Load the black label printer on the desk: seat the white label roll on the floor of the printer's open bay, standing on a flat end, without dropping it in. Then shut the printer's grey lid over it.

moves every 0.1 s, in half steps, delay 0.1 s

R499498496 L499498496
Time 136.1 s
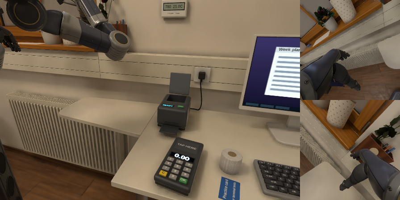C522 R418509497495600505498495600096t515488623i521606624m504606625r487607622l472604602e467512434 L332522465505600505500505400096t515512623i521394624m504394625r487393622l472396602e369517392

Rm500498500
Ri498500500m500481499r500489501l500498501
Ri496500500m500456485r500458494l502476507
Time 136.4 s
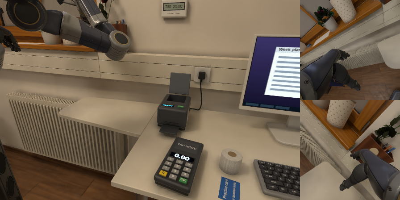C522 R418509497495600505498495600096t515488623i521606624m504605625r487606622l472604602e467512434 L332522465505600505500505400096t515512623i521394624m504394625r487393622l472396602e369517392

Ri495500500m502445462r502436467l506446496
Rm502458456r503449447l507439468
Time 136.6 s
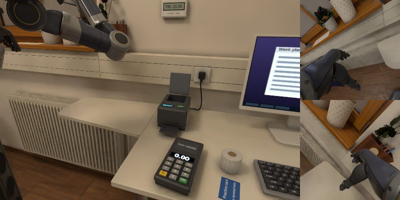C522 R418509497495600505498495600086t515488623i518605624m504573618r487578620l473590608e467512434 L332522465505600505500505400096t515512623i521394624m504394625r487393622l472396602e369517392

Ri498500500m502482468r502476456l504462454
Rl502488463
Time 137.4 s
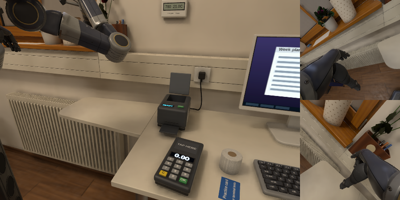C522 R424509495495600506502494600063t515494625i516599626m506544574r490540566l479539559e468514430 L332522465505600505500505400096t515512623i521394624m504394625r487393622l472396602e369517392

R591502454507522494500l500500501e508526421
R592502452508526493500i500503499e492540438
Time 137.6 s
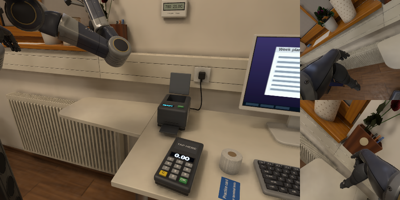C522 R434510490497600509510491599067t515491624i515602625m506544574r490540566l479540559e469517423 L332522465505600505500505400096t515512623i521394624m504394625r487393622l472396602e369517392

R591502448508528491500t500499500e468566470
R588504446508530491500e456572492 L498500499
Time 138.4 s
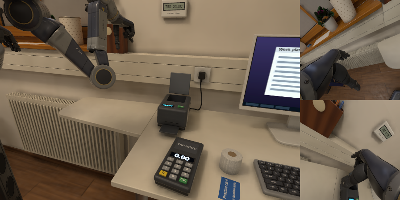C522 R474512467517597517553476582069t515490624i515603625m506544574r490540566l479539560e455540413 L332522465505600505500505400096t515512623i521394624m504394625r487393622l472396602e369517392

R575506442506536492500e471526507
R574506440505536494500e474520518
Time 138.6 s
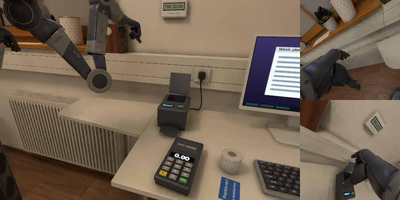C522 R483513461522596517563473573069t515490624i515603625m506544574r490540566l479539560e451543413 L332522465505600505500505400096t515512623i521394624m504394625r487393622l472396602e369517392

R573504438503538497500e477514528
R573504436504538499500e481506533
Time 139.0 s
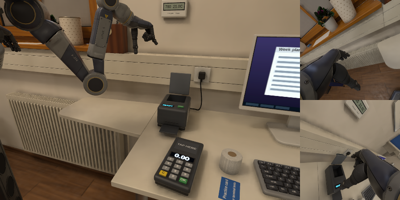C522 R499514448527595513580470552069t515490624i515603625m506544574r490540566l479539560e446546418 L332522465505600505500505400096t515512623i521394624m504394625r487393622l472396602e369517392

R568506434504538499500e492496538
R567506432504538499500e496490541
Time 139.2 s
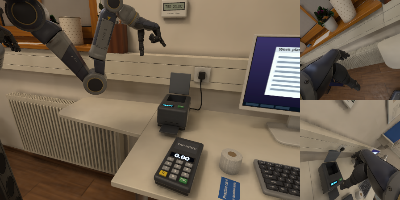C522 R507515440529595511586469540069t515490624i515603625m506544574r490540566l479539560e445546422 L332522465505600505500505400096t515512623i521394624m504394625r487393622l472396602e369517392

R567508432504538499500e501486533
R567508432502538499500e507484529
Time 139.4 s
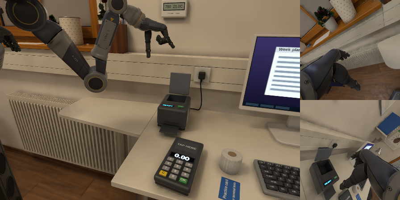C522 R515516433530595508591469527069t515490624i515603625m506544574r490540566l479539560e445545426 L332522465505600505500505400096t515512623i521394624m504394625r487393622l472396602e369517392

R567508430502538499500e511484517
R566508428499536498500
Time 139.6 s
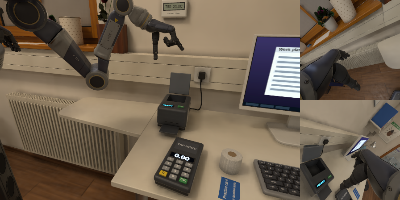C522 R522518425531595505594469513069t515490624i515603625m506544574r490540566l479539560e446543429 L332522465505600505500505400096t515512623i521394624m504394625r487393622l472396602e369517392

R568508426499538498500e520482504
R567508424499538498500e522476512
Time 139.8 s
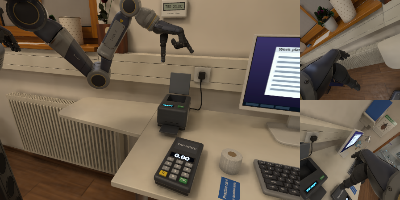C522 R530519417531595500595469500069t515490624i515603625m506544574r490540566l479539560e448542429 L332522465505600505500505400096t515512623i521394624m504394625r487393622l472396602e369517392

R567508424498536499500e525472507
R566510422498536499500e528466508
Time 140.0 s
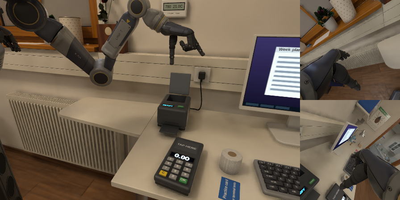C522 R537520408530595496594469487069t515490624i515603625m506544574r490540566l479539560e450539430 L332522465505600505500505400096t515512623i521394624m504394625r487393622l472396602e369517392

R565510418499534498500e531464507
R565510418499532498500e535458506
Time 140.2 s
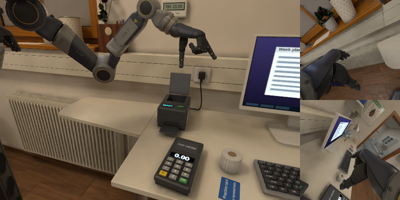C522 R544522399529595491592469474069t515490624i515603625m506544574r490540566l479539560e454535430 L332522465505600505500505400096t515512623i521394624m504394625r487393622l472396602e369517392

R563512417499530498500e537452504
R561514417499528498500e539448497
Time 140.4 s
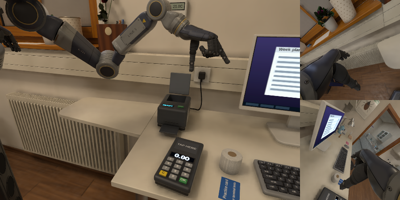C522 R551523390528595487588470464069t515490624i515603625m506544574r490540566l479539560e458531431 L332522465505600505500505400096t515512623i521394624m504394625r487393622l472396602e369517392

R559514420499526498500e537448491
R556516423499522498500e537446483
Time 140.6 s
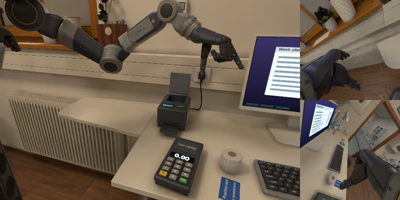C522 R558525380526595485584470455069t515490624i515603625m506544574r490540566l479539560e462525430 L332522465505600505500505400096t515512623i521394624m504394625r487393622l472396602e369517392

R549516433501516498500e532454476
R538514447501512496500e526466474
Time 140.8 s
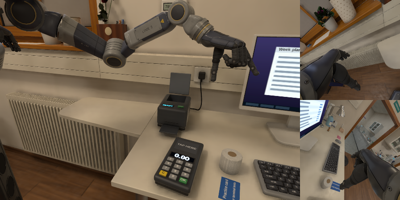C522 R564527372525595483580470448069t515490624i515603625m506544574r490540566l479539560e466519428 L332522465505600505500505400096t515512623i521394624m504394625r487393622l472396602e369517392

R523508466499508496500e516478483
R509500489499504498500
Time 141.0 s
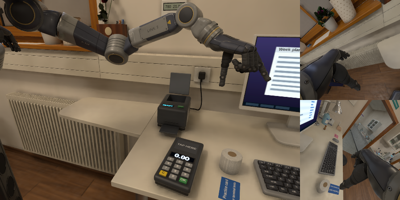C522 R567529366525595482578470445069t515490624i515603625m506544574r490540566l479539560e469515425 L332522464505600505500505400096t515512623i521394624m504394625r487393622l472396602e369517392

hold
R499496502
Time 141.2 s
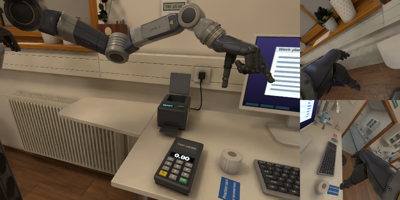C522 R568529366525595482577470444069t515490624i515603625m506544574r490540566l479539560e470514424 L332522464505600505500505400096t515512623i521394624m504394625r487393622l472396602e369517392

hold
hold
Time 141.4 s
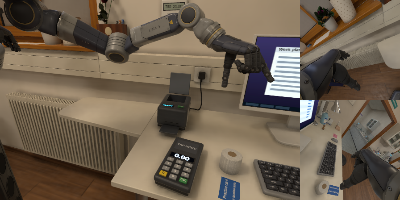C522 R568529366525595482577469444069t515490624i515603625m506544574r490540566l479539560e470514424 L332522465505600505500505400096t515512623i521394624m504394625r487393622l472396602e369517392

R499498498
hold
R498496499
R498496499
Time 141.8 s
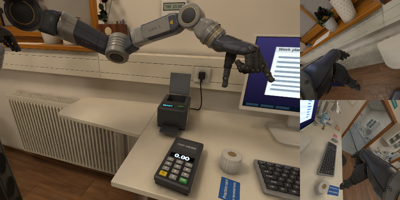C522 R568529366525595482577469444069t515490624i515603625m506544574r490540566l479539560e470514424 L332522465505600505500505400096t515512623i521394624m504394625r487393622l472396602e369517392

hold
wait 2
R497506497e499508498 L498506499e499506498
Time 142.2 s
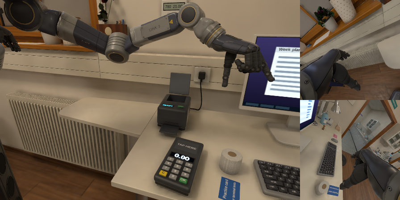C522 R568529366525595482577469444069t515490624i515603625m506544574r490540566l479539560e470514424 L332522465505600505500505400096t515512623i521394624m504394625r487393622l472396602e369517392

R498516499e499518498 L498516499e499516498
R498526499e502528499 L499526498e502528499
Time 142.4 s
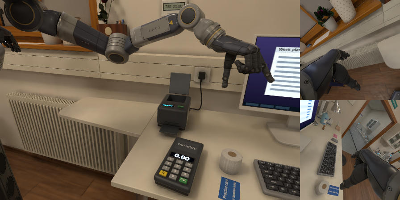C522 R568530366525595482577469444069t515490624i515603625m506544574r490540566l479539560e470514424 L332523465505600505500505400096t515512623i521394624m504394625r487393622l472396602e368518392

R498534499e502536499 L499536498e502538499
R499542498e500542500 L499544498e499544498
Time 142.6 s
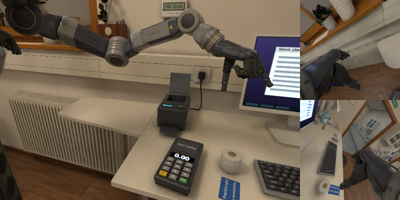C522 R568534366525595482577469444069t515490624i515603625m506544574r490540566l479539560e470517424 L332527465505600505500505400096t515512623i521394624m504394625r487393622l472396602e369521392

R499550498e498546499 L498550499e498550494
R498550499e498546499 L498550499e498548494
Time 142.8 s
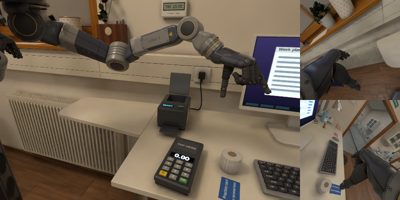C522 R568539366525595482577469444069t515490624i515603625m506544574r490540566l479539560e470522424 L332532465505600505500505400096t515512623i521394624m504394625r487393622l472396602e368526392

R498542499e500542500 L497544497e501542496
R498538499e500540500 L497540497e501540498
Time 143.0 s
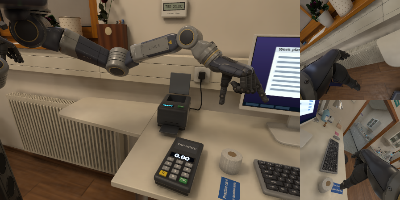C522 R568544366525595482577469444069t515490624i515603625m506544574r490540566l479539560e470527424 L332537465505600505500505400096t515512623i521394624m504394625r487393622l472396602e368531391

R498536499e500538500 L498536499e500538500
R498534499e502536499 L499534498e500536500
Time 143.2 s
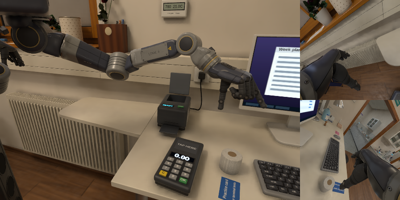C522 R568549366525595482577469444069t515490624i515603625m506544574r490540566l479539560e470532424 L332542465505600505500505400096t515512623i521394624m504394625r487393622l472396602e368536391

R498538499e500538500 L499538498e502538499
R497538497e502540499 L498538499e502540499
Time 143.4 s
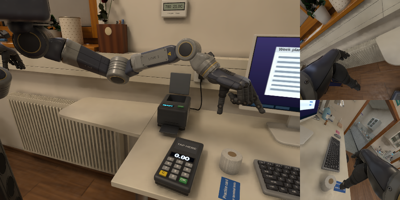C522 R568553366525595482577469444069t515490624i515603625m506544574r490540566l479539560e470536424 L332546465505600505500505400096t515512623i521394624m504394625r487393622l472396602e368540391

R497538497e501542498 L498540499e500542500
R499538498e501542498 L498542499e499542498
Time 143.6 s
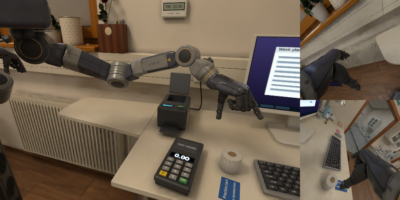C522 R568557366525595482577469444069t515490624i515603625m506544574r490540566l479539560e470540424 L332550465505600505500505400096t515512623i521394624m504394625r487393622l472396602e368544391

R499540498e500540500 L499542498e501542498
R498540499e500540500 L499540498e502542499
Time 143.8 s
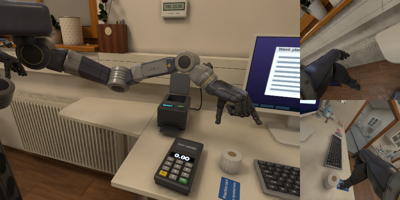C522 R568562366525595482577469444069t515490624i515603625m506544574r490540566l479539560e470545424 L332555465505600505500505400096t515512623i521394624m504394625r487393622l472396602e368549391

R498542499e500542500 L498540499e500542500
R498540499e499542498 L498540499e500540500
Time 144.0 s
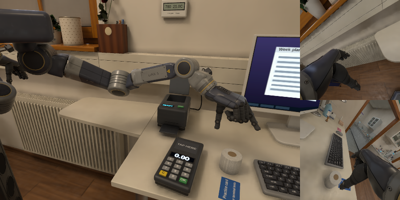C522 R568567366525595482577469444069t515490624i515603625m506544574r490540566l479539560e470549424 L332560465505600505500505400096t515512623i521394624m504394625r487393622l472396602e368553391

R498538499e499540498 L498538499e500540500
R498536499e500538500 L499538498e501540498
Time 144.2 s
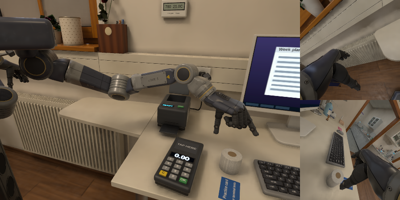C522 R568571366525595482577469444069t515490624i515603625m506544574r490540566l479539560e470554424 L332564465505600505500505400096t515512623i521394624m504394625r487393622l472396602e368558391

R499536498e502538499 L499538498e502538499
R499534498e502538499 L498536499e502538501
